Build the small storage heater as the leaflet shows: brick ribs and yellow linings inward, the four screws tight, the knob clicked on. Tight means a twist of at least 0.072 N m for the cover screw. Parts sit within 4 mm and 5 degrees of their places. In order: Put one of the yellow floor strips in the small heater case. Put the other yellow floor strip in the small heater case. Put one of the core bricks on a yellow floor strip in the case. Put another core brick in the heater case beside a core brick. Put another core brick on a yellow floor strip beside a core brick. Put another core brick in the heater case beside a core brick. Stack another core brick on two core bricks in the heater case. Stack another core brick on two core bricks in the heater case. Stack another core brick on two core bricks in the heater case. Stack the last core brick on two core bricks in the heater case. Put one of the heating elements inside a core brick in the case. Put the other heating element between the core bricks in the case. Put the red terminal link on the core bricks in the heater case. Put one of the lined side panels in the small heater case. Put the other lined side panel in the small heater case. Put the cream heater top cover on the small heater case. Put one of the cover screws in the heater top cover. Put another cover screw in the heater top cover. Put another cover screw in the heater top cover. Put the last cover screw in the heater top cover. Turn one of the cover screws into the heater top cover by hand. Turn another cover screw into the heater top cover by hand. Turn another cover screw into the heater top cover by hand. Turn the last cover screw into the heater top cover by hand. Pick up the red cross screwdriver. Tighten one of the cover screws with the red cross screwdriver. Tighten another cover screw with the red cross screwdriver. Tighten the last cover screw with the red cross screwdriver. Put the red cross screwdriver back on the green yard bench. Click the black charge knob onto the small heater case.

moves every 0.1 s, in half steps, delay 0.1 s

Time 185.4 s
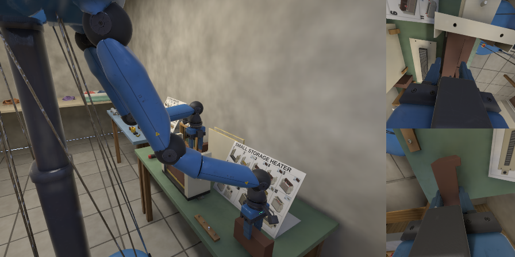C519 R557653397499600500585501553040e483563390 L504617503500600500415500447047e425564485

R500466502
hold
hold
R500486500
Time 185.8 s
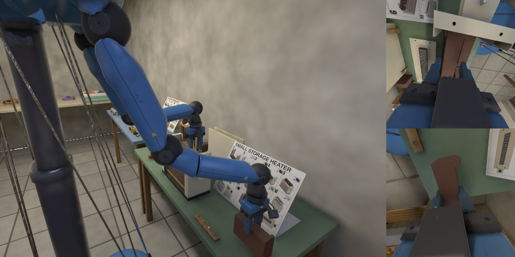C519 R557649397499600500585501553040e481564390 L503617503500600500415501447047e425564485

R498484502 L494494503
R504478520 L489490518500496498500
R510470541 L483488538501490496500
R516460570 L470484565501482494500
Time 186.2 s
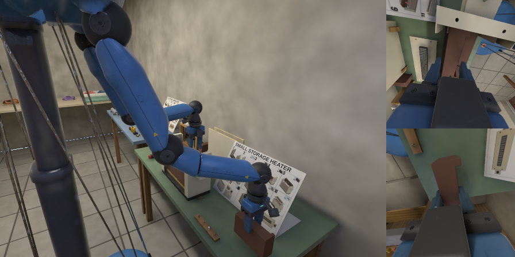C519 R558648400499600500585501553040e482564390 L503616506501600500417501445047e424564486

R515454591 L459480585503476493500
R516450603502498498500 L451476593502474491500
R508450604 L444476592502474491500
R501450602 L439476587505474493500
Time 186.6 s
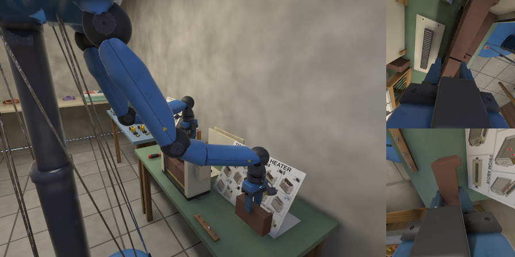C519 R562641420500600500585500553040e487561397 L494613524507600502428506431047e418565489

R497448600 L434474582507474493500
R491450600 L430472579507472493500
R487448600 L425472576505472495500
R479448600 L420472570505472495500
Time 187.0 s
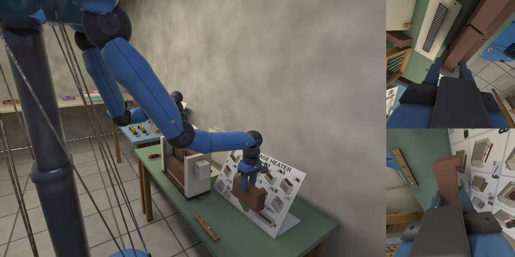C519 R561633443500600500585500553040e490558406 L480608543511599508445513418047e411567492

R475448601 L415472565507472495500
R470448597 L412472562507472495500
R465448594 L409470556507472495500
R461448593 L406468549507472495500
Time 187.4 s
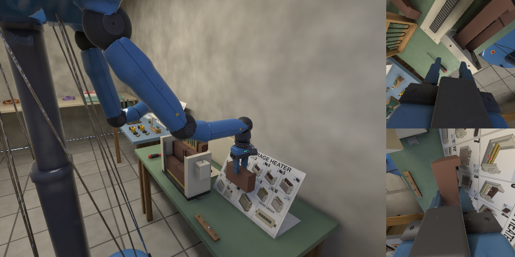C519 R556625465500600500585500553040e491554417 L461603558513598515464519409047e404569491

R457446592 L402468541509472494500
R452446589 L401468535509472496500
R445448586 L404468531507474497500
R443448584 L425474521506480497500
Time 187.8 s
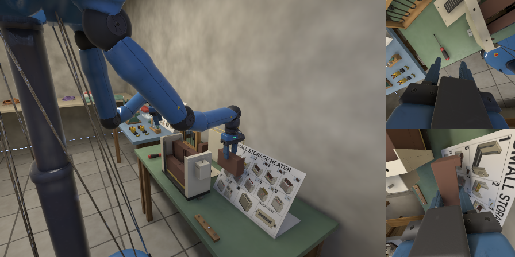C519 R546617485500600500585500553040e490549427 L440597567513596523485525404047e397570488

R440446581 L449482512504486499500
R436446578 L474488503502492502500
R433448576
R430448571
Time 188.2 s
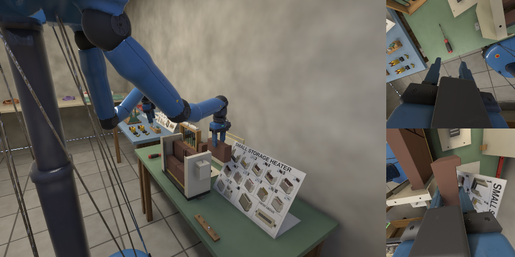C519 R532608504500600500585500553040e486545437 L431595570512596527494528404047e395570486

R429446567
R440454550
R459464532
R480478512
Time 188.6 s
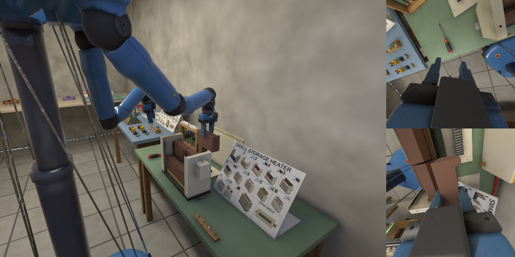C519 R519601517500600500585500553040e481540446 L431595570512596527494527404047e395570486

R494482501
hold
hold
hold
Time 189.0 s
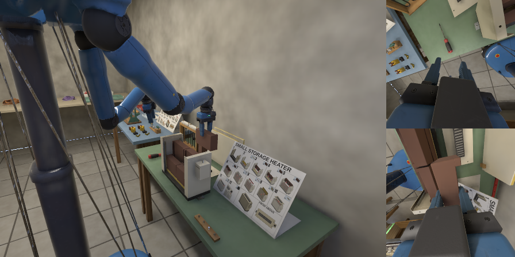C519 R518601518500600500585500553040e480540447 L432595569511596527494528404047e395570486

L496494499
hold
hold
hold
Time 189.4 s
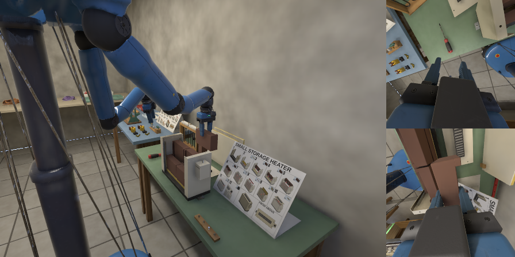C519 R518601518500600500585500553040e480540447 L431595570512596527494528404047e395570486

hold
hold
hold
R498482498 L495492497
L495492495
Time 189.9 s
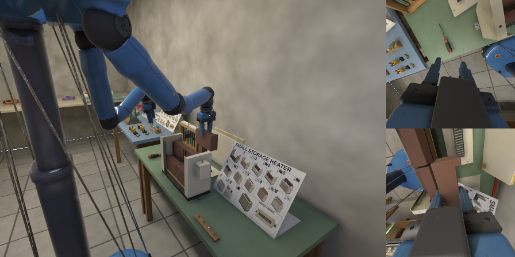C519 R518601518500600500585500553040e480540447 L431595569511596527494528404047e395570486

hold
hold
L498494498
R495484497
R484484491
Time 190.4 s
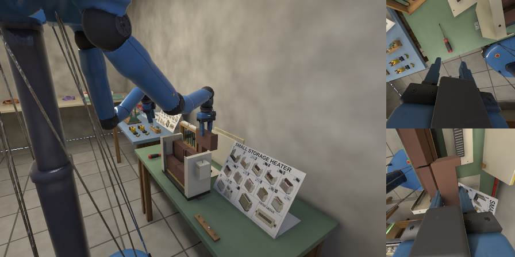C519 R518600518500600500585500553040e480540447 L431595569511596527494528404047e395570486

R468486482
R447488466
R430488454
R421488450500502500500
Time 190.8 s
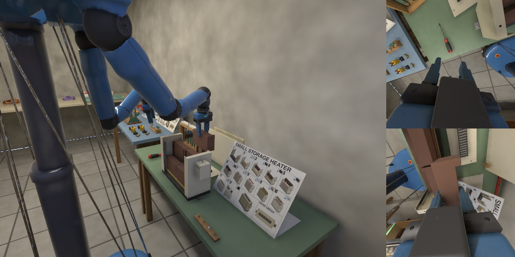C519 R511600514500600500585500553040e475546442 L431595569511596527494527404047e395570486

R419488448
R423490450
R434492456
R465498464
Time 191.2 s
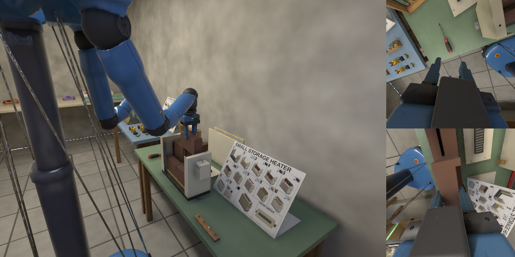C519 R494601503500600501585500553040e465558430 L431594569512596527494528404047e395570486

R493504473
R504500479
R499490486
R495486487
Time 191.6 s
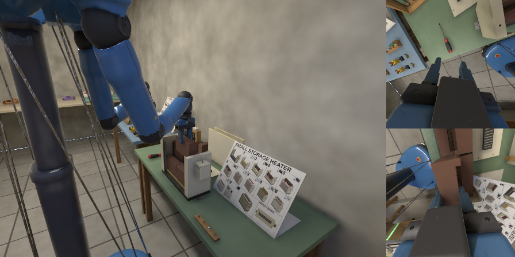C519 R490604497500600500585500553040e462561423 L431594569512596527494528404047e395570486

R493488487
R494494491
R495506493
R497526493
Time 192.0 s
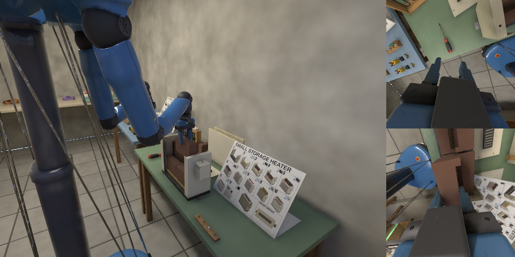C519 R490604495501600501585498553040e461562421 L431594569512596527494528404047e395570486

R497540494
R497550494
R495554493
R495548493
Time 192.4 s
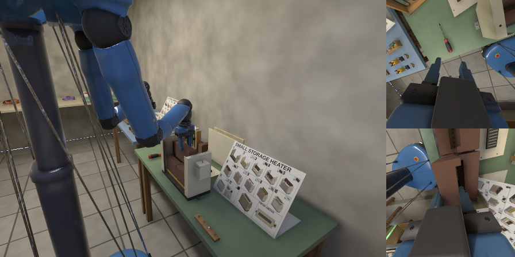C519 R490615495501600501584499554040e461563420 L431595569511596527494527404047e395570486

R495540493
R495526495
R495512495
R495498497
